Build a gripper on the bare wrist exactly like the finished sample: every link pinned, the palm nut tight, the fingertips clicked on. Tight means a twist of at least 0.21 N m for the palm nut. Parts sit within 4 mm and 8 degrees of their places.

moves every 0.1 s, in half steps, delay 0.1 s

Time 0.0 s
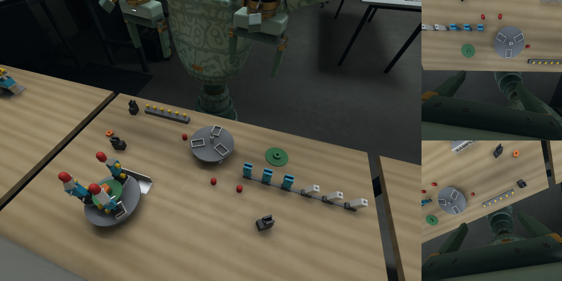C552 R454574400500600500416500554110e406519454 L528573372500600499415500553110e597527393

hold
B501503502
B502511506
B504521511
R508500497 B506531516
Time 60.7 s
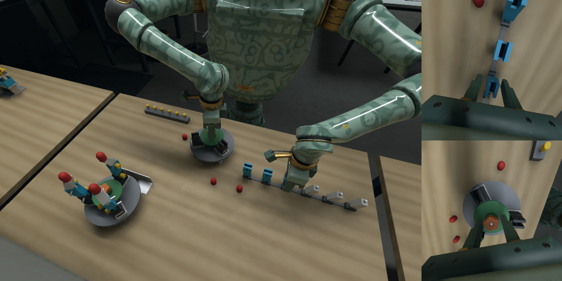C552 R499629363499600499483501599040e442548399 L560644321500600498534502594042e622564347

R498500501500390500500
R500500500502398499500
R501498502502438499500
R500498500500480500500
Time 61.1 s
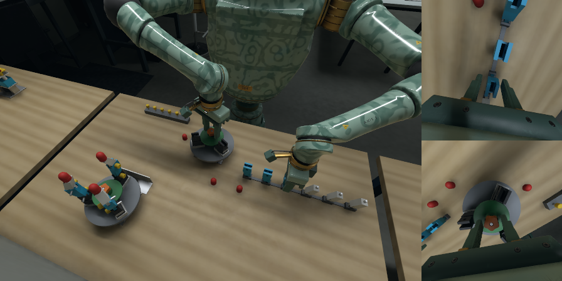C552 R499629363500600500424500565040e444545399 L560644321500600498534502594042e622564347

hold
hold
R499500503500550500460
R499500503500600500500e491522504
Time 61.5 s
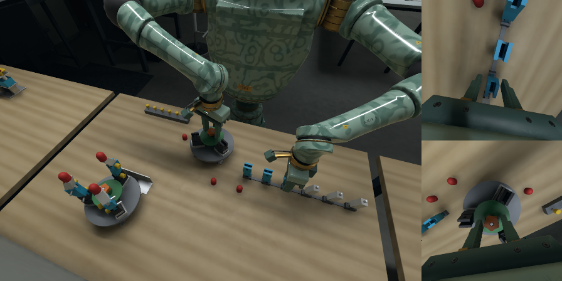C552 R499629363500600500434500575038e443545399 L560644321500600498534502594042e622564347

R501500502500616500500
R499498503500618500500
R499498503500616500500
R499498503500616500500
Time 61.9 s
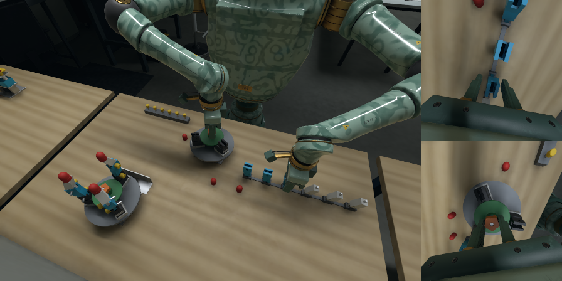C552 R499629363500600499516501599029e442550400 L560644321500600498534502594042e622564347

R500498504500616500500 L501498502
R500498504500618500500
R500498504500618500500
R500498504500616500500
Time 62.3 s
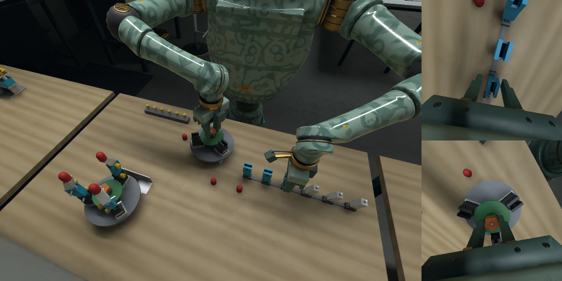C552 R499629363499600500587501550029e440556400 L560644321500600498534502594042e623564347

R500498504500616500500
R500498504500616500500
R501498504500618500500
R501498504500614500500
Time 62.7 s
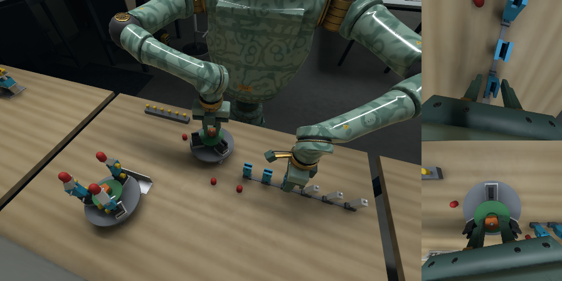C552 R499629363499600500593501464029e439562401 L560644321500600498534502594042e623564347

R501498504500596500500
R501498504500578500500
R501498504500570500500e498530507
R501498504500570500500
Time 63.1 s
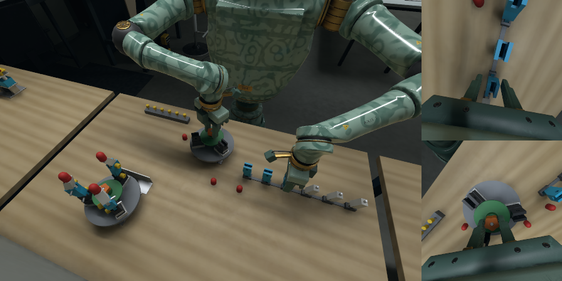C552 R499629363499600500554501416029e439567403 L560644321500600498534502594042e623564347

R501498502500570500500
R501498502500570500500
R501498502500570500500
R501498502500566500500
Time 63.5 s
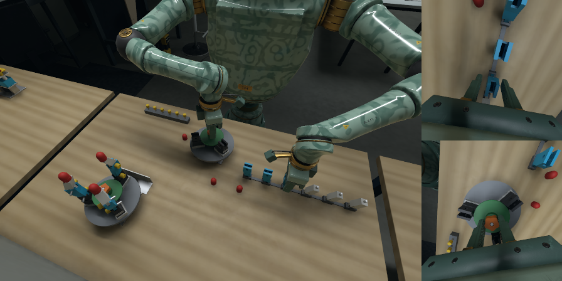C552 R499629363499600500505500400029e439572404 L560644321500600498534502594042e623564347

R501498502500542500500
hold
hold
R501498502500504500512 L501498502500500500460
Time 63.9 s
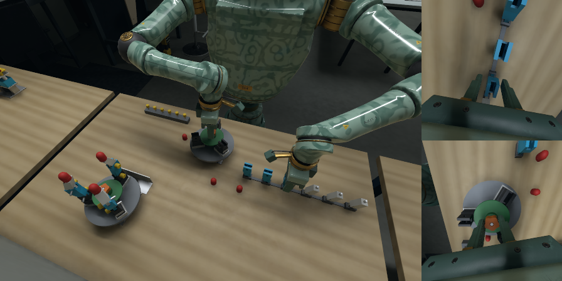C552 R499629363500600500488500401029e440574404 L560644321500600498534502594042e623564347

hold
hold
L500500500
R500498500 L500498500
R500486500 L500484500
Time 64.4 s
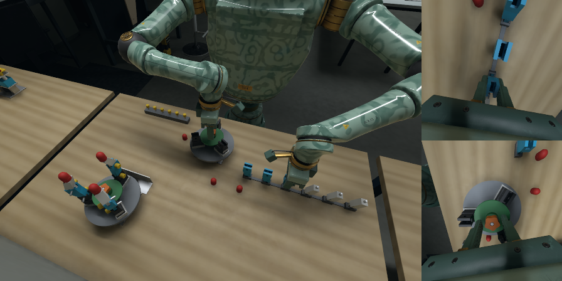C552 R499629363500600500487500401041e440574404 L560644321501600498534502594020e623563347

R497474503 L498466501500498500500
R485468516499500503500 L489436506500488500500
R470468533500502506500 L477416513498472501500
R444482555503506520500 L459416522496442500500e476438492
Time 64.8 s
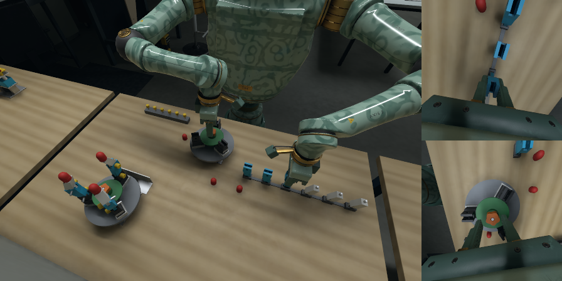C552 R497624365498600500486500401041e436569406 L559634322500600498527502596020e623557347

R419498575506510534500 L444428527494412500500e455434489
R408508586508512544500 L440444529491400499500e441436490
R403512590511514551500e484446508 L442456528490398497500
R406516591513516553500e496444500 L445464529492398495500
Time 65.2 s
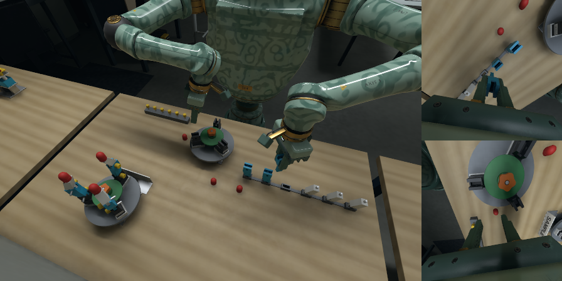C552 R479624382473596505479499402041e430560410 L547620327503600492463509593020e611543345

R406520591516516554500e502452495 L444468532493396494500
R409526588516514549500e506474493 L442474533495394493500
R420532577514512542500e506496493 L440478533495396493500
R440540561509508531500e501516497 L439480536496398491500
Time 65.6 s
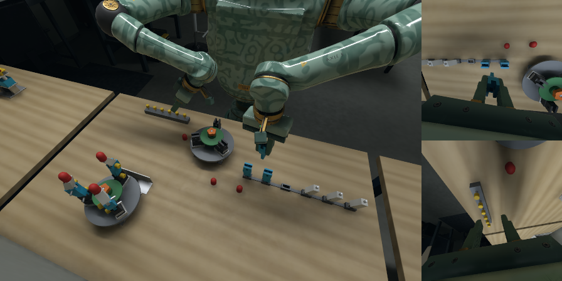C552 R459629401441578519468500405041e430555409 L534613334514599493409515538020e590531347

R462542540506504517500 L437484537499398492500e417494518
R481536522 L432490541501398491500e433524510
R495526508 L428498542504404492500e433534510
R499512503 L431512539502426495500e437528515
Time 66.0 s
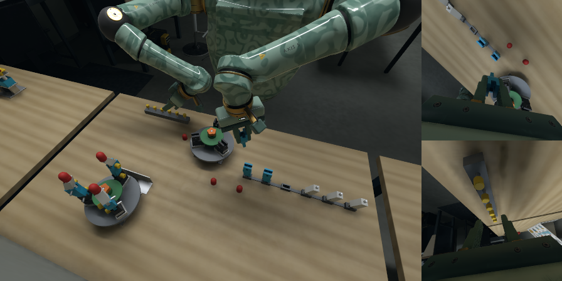C552 R452637408434571524466500406041e430559410 L521611342520598505406521472020e576531350

L442526533501452497500
R500500500 L464530522500474500500
L486526509
L499514503
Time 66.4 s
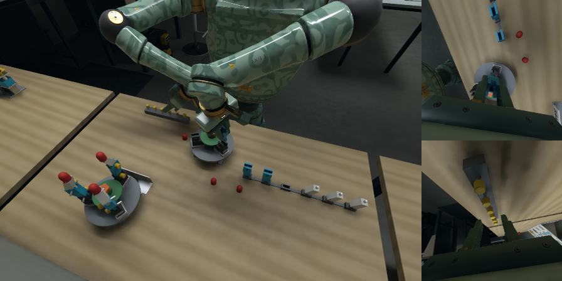C552 R452638408434571524466500406041e430560410 L508616349519597514426524437020e564538353

L502504499500500500500
hold
hold
hold
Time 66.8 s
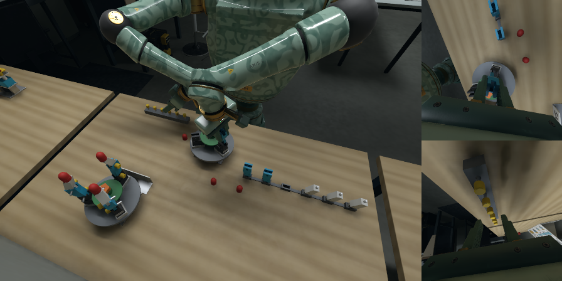C552 R452638408434571524466500406041e430560410 L508617348519597514426524437020e564538353

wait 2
R501500502501500502485 L500502500
R500502500 L498506501
R500504500 L498508501499500503500
R500506500 L498504501496500506500
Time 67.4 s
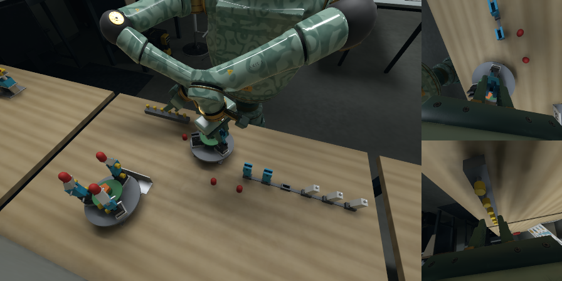C552 R452639408433570524466500406026e430561410 L508618348519597514426524437020e564539353

R503506501 L500502500493500509500
R503504501 L500500500490500514500
R500504500 L503500501489500515500
R499506498 L503502501488500513500
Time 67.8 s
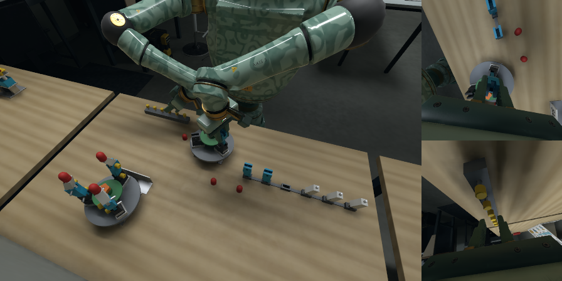C552 R452640408433570524466500406026e431562409 L509619349511599509424514436020e569536352

L503506501489500511500
R500504500 L503506501492500512500
R500504500 L503506501493500509500
R500504500 L503508501494500507500
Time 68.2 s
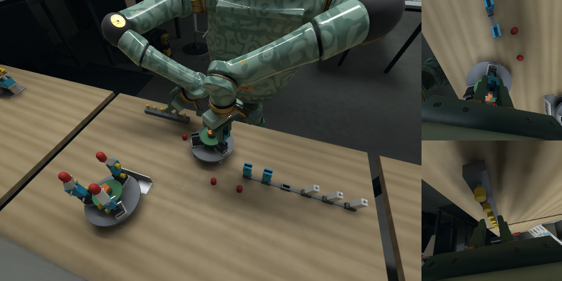C552 R452641408433570524466500406026e431563409 L509620349502600501423502436020e573534351

R500504500 L501508502498500505500
R501504502 L501508502
R501504502 L501510502
R500506500 L501512502
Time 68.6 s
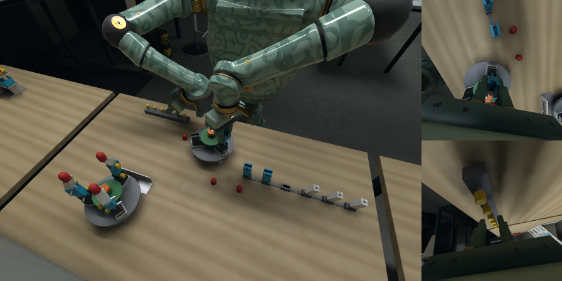C552 R452642408433570524466500406026e431563409 L510622350500600499423499436020e574535350

R500506500 L501510502
hold
hold
R501498502498500501474 L500500500500500500520
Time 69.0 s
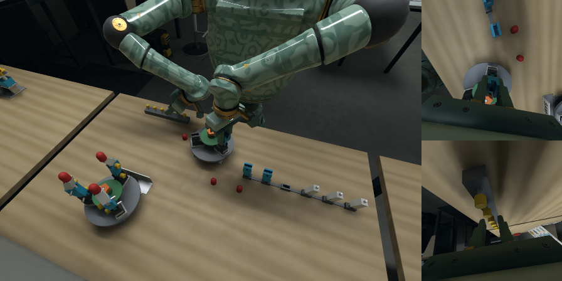C552 R452643408433570524466500406026e431564409 L510624350500600499423499436020e573536350

hold
R500500500500500500500
R500500500
hold
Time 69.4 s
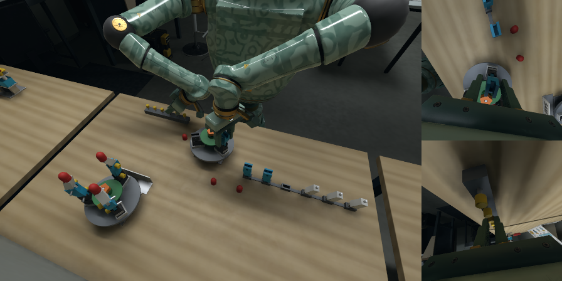C552 R452643408433570524466499406012e431564409 L509624350500600499423499436040e573536350

R501490502 L501490502
R501476502 L501478502
R500454500 L502456499500502500500
R502432499 L506434498500506500500
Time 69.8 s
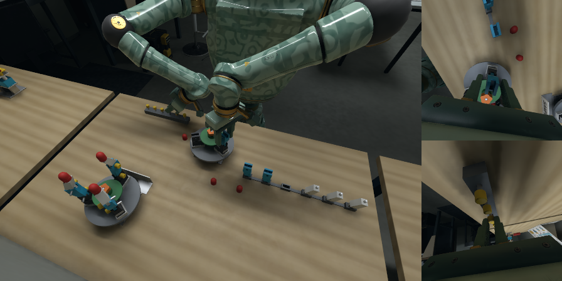C552 R452640408433570524466499406012e430560410 L510621350500600499423499436040e575533350

R509414484497494493500 L517432489500526500500
R519404461493482481500 L536446478500554500500
R532414432487466464500 L547468472500576500500
R548434407483450444500 L550490468499590498500
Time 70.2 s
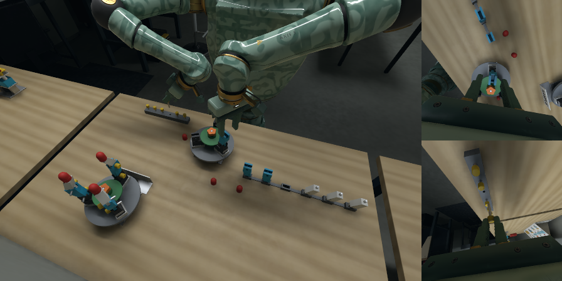C552 R455621402440578514475498403012e426545415 L515608346499600499408499461040e585530348

R559462395485442431500 L546508470499596498500
R566484385488438423500 L544516470500598500500
R570504384496438420500 L544522470500598500500
R570516386503438418500 L544524470499598498500
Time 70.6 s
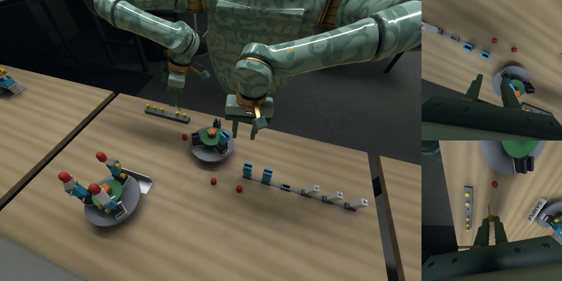C552 R468614379486599490516493402012e418551426 L525610340499600499405500532040e597539344

R566524398511444421500 L540526474499592498500
R559530414518450429500 L533526479500584500500
R553532425522456438500 L531524480500576500500
R546532436520466452500 L528524483500568500500
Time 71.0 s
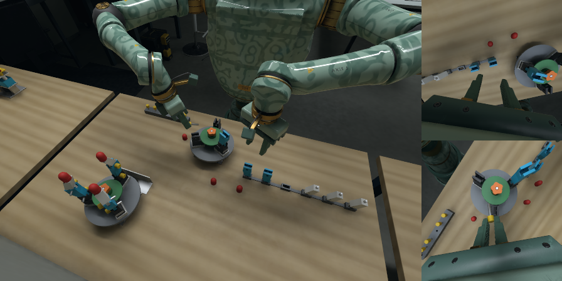C552 R482619358541591508549486414012e427564414 L534615334500600499446501584040e605549343

R540532447517476466500 L525522486500562500500
R536532454517480472500 L521520488498558501500
R538534458516484479500 L527530486498566501500
R541538461510488488500 L531544480500576500500
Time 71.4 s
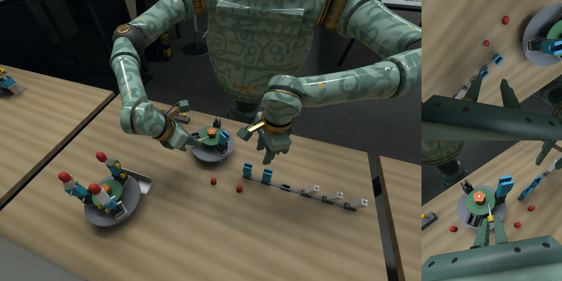C552 R490626346560574530561483422012e448570398 L539621331500600499492501600040e610557344

R538532477506494493500 L529554481499566498500
R530518495 L521562488499542498500
R517508506500500500500 L511554496498520501500
L504538500
